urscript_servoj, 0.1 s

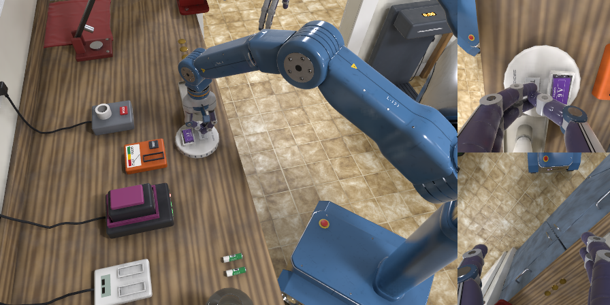R joints 133 0 63 0 -69 -90, 658 -226 1115, 0 0 -100, 0 100 0, 126, tips 0 -75 146, 12 74 147, -12 74 147. L joints 117 -4 61 2 -54 -131, 673 191 960, 1 1 -100, 69 72 1, 0, tips 0 0 143, 12 -3 145, -12 -4 145. Torso joints 780. Camera 252 718 1760, 31 -50 -81, -85 -53 1
servoj([2.3269, -0.0003, 1.1048, 0.0001, -1.2053, -1.5708]) # right
rq_move(0) # right
set_thumb([0.000, -0.075, 0.146]) # right
set_index([0.012, 0.074, 0.147]) # right
set_middle([-0.012, 0.074, 0.147]) # right
servoj([2.0408, -0.0695, 1.0718, 0.0281, -0.9413, -2.2890]) # left
rq_move(255) # left
set_thumb([0.000, 0.000, 0.143]) # left
set_index([0.012, -0.003, 0.145]) # left
set_middle([-0.012, -0.004, 0.145]) # left
set_torso([0.780])

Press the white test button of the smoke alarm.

servoj([2.3283, 0.0003, 1.1071, 0.0002, -1.2037, -1.5713]) # right
servoj([2.0099, -0.0727, 1.0699, 0.0305, -0.9189, -2.2872]) # left
set_thumb([0.000, -0.016, 0.133]) # left
set_index([0.012, 0.011, 0.138]) # left
set_middle([-0.012, 0.010, 0.138]) # left
